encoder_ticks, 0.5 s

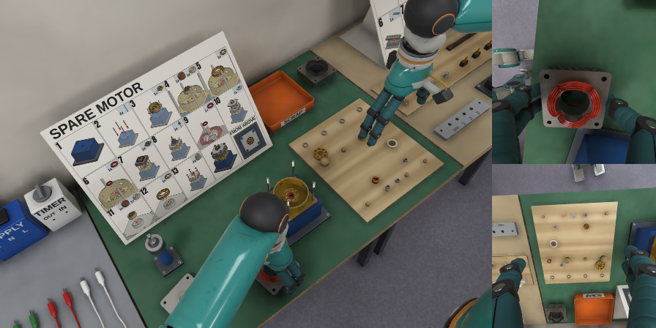R joints 121 89 -63 115 114 -104 -18, 433 -267 174, 1 0 -100, 24 97 0, 126, tips 0 -75 145, 12 74 147, -12 74 147. L joints 117 56 -78 109 -83 86 76, 471 84 19, -1 0 -100, 100 -5 -1, 74, tips 0 46 145, 12 -45 147, -12 -45 147. Torso joints 356. Base. Camera 277 262 778, 44 -36 -82, -75 -65 -11
3427,3063,1335,3360,3341,868,1846,126,0,-75,145,12,74,147,-12,74,147,3381,2689,1160,3290,1099,3030,2909,74,0,46,145,12,-45,147,-12,-45,147,356,0,0,2048

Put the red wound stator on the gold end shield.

3427,3064,1335,3361,3341,868,1846,126,0,-75,146,12,74,147,-12,74,147,3399,2695,1174,3286,1121,3050,2905,59,0,9,136,12,-14,141,-12,-14,141,356,0,0,2048
